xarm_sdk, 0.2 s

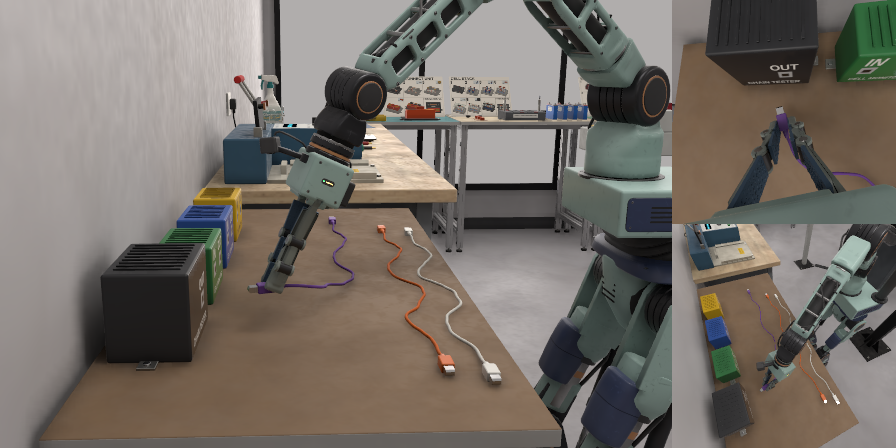R 655 308 943, 41 11 -91, 25 -97 0, 16. Base. Camera 607 1280 1244, -4 -97 -23, -100 4 0
arm.set_servo_cartesian([655.3, 308.4, 943.4, -179.9, -24.8, 14.5])
arm.set_gripper_position(97)
base.move(0.0, 0.0, 0.0)

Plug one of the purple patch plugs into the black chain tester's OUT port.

arm.set_servo_cartesian([675.4, 308.0, 935.0, -180.1, -25.0, 6.3])
arm.set_gripper_position(0)
